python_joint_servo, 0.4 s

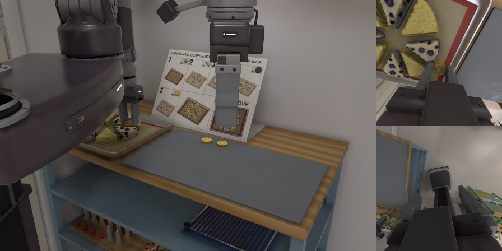R joints -28 7 23 111 0 38 28, 347 -33 325, 0 0 -100, 0 -100 0, 94. L joints 96 54 19 105 1 3 -26, 28 522 77, 0 -1 -100, 94 -33 0, 35. Torso joints 880. Base. Camera 342 -503 480, -10 92 -37, 99 11 -1
right.servo_j([-0.490, 0.127, 0.410, 1.936, 0.003, 0.671, 0.487])
right.gripper.move(0.094)
left.servo_j([1.668, 0.942, 0.326, 1.838, 0.022, 0.044, -0.458])
left.gripper.move(0.035)
torso.move(0.880)
base.move(0.000, 0.000, 0.000)

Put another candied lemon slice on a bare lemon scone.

right.servo_j([-0.491, 0.129, 0.410, 1.934, 0.001, 0.670, 0.490])
left.servo_j([1.901, 0.967, 0.326, 1.800, -0.029, 0.056, -0.640])
left.gripper.move(0.031)
